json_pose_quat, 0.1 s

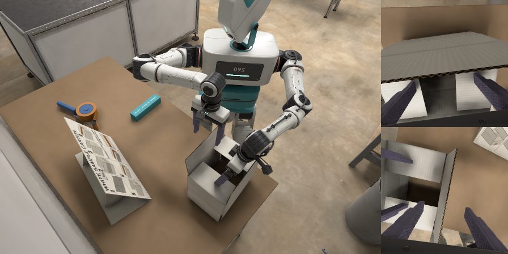R 457 -126 1080, 1 0 -100, -54 -84 -1, 90. L 549 -34 983, -14 -22 -97, 83 -56 1, 128. Base. Camera 1043 -171 1853, -63 -2 -78, -7 100 3
{"right": {"position": [0.457, -0.126, 1.080], "rotation": [0.002, -0.959, 0.282, -0.003], "gripper": 0.090}, "left": {"position": [0.549, -0.034, 0.983], "rotation": [0.065, 0.875, 0.467, -0.113], "gripper": 0.128}, "base": [0.000, 0.000, 0.000]}

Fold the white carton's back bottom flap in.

{"right": {"position": [0.459, -0.141, 1.094], "rotation": [0.019, -0.980, 0.195, -0.032]}, "left": {"position": [0.549, -0.034, 0.980], "rotation": [0.065, 0.875, 0.467, -0.112]}}
